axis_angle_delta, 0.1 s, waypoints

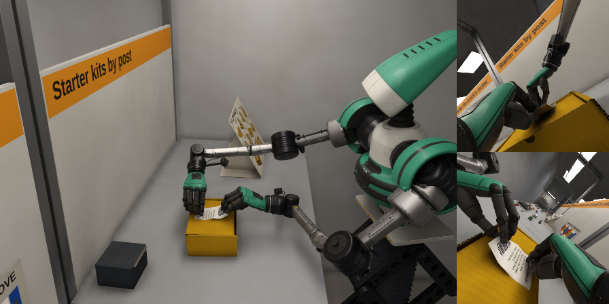R 612 -144 89, 6 38 -92, 4 92 38, 0, tips 15 48 122, 22 53 126, 4 48 124, -12 50 122, -27 52 109. L 524 -142 103, 84 -10 -53, -53 6 -85, 0, tips 15 -40 124, 20 -50 125, 4 -51 125, -12 -46 119, -28 -49 109. Base. Camera 648 1073 809, -10 -92 -38, -99 11 0

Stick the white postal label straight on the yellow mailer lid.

right position: 0.1 -0.1 -0.5; rotation: -0.62 0.33 -0.71 0.5; thumb: 0.2 1.2 -0.5; index: -0.2 -1.4 -0.5; middle: 0.0 -0.3 -0.1; ring: 0.0 0.1 0.0; little: 0.0 0.1 0.0
left position: 0.1 0.0 -0.1; rotation: -0.18 0.93 0.31 0.1; thumb: 0.2 -1.7 -0.7; index: 0.0 1.3 -0.6; middle: 0.0 0.5 -0.2; ring: 0.0 0.2 -0.1; little: 0.0 0.0 0.0
base: 0.0 0.0 0.0
